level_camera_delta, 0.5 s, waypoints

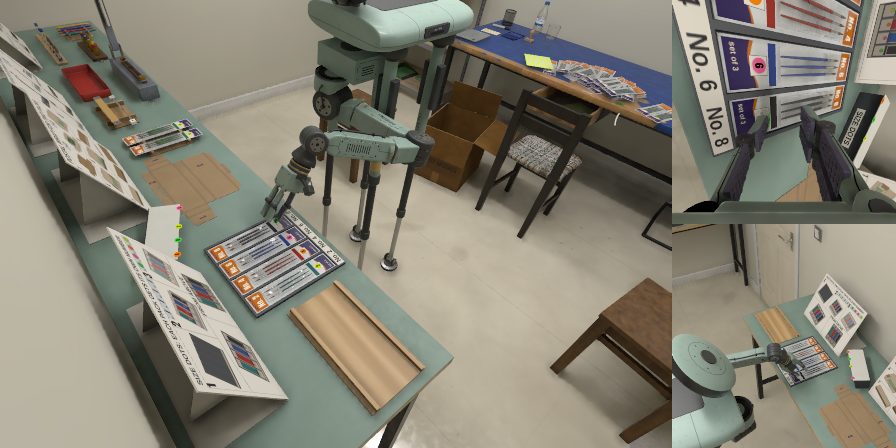R -135 797 850, -44 82 -36, -63 -57 -53, 41. Base. Camera 851, 4 70 72, 100 -6 0

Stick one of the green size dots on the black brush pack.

R508517505500500500469 B500500500
